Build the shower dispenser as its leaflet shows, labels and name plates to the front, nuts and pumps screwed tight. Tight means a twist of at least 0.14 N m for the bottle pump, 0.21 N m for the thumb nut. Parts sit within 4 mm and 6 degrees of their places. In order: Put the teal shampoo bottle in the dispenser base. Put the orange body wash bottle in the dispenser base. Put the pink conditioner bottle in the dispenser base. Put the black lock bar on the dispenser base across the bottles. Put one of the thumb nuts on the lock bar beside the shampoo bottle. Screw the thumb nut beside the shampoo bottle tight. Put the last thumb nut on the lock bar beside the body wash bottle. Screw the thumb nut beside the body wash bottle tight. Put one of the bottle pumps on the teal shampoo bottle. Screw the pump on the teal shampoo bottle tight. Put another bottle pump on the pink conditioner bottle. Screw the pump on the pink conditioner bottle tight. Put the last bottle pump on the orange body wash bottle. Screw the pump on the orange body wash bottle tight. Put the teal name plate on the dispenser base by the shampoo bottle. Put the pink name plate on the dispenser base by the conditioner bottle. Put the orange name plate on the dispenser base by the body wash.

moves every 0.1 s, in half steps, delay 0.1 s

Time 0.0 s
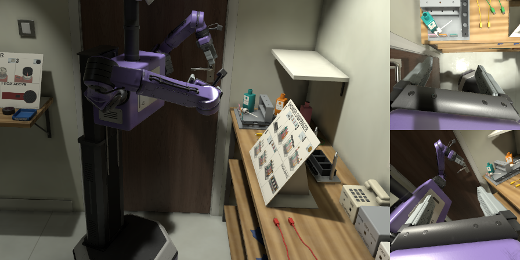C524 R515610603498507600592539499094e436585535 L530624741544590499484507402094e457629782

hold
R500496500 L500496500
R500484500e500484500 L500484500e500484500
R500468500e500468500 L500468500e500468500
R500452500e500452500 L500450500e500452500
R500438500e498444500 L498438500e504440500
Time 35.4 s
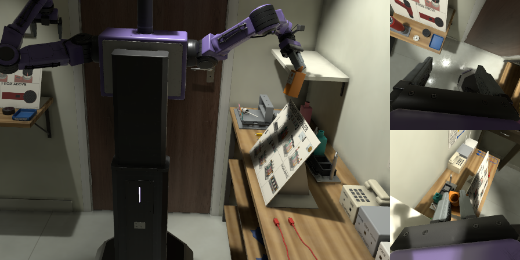C524 R618605653531561428422474444022e566552619 L341594697485590541597506522094e331599613

R611550430506510491500e533586467
R605566433512508493500e529594466
R593578432516508494500e522602462
R581588429519508496500
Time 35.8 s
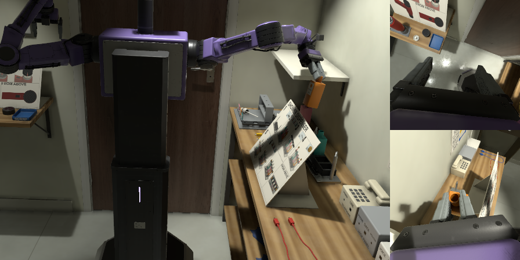C524 R636613642529563428417479448022e571565614 L341594697485590541597506522094e331599613

R561598424519508498500
R542604418518508500500
R523610415516506502500
R508612416512506501500e472572454
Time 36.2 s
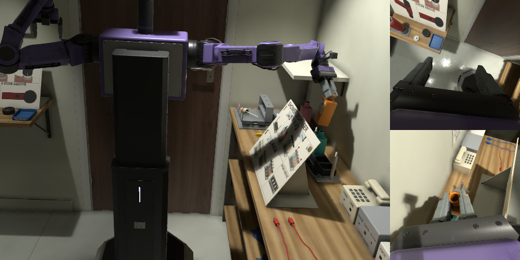C524 R646628629526570433414485451022e573580608 L342594697485590541597507522094e331599613

R499616419507506496500e469564458
R497618425501506488500e472558464
R501616435496506483500
R507608446491504477500e495512495
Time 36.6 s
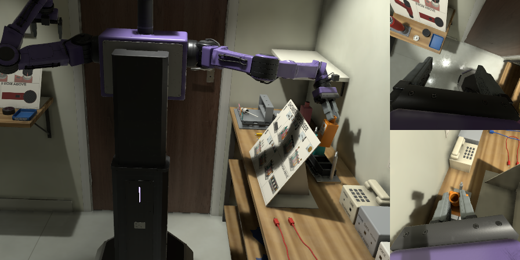C524 R647647616526571434412490454022e568591601 L341594697485590541597507522094e331599614

R511588462491502477500e508490508
R512566474491500479500e518478519
R508540485495500486500e515480516
hold
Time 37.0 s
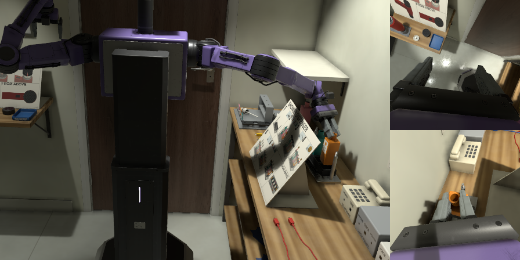C524 R648661609533564430410498456022e569592602 L341594697485590541597507522094e331599613

hold
hold
hold
hold
R498502501498500500500
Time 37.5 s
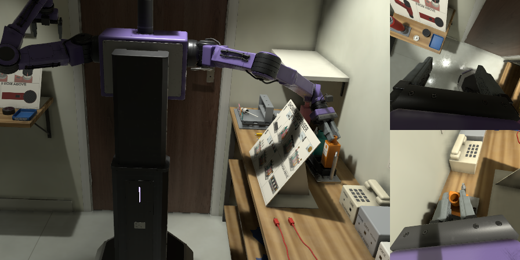C524 R649663609534563430410500456022e570590603 L341594697485590541597507522094e331599613

R496504501e506488508
R494508501e508484510
R496510499e509480513
R498516500
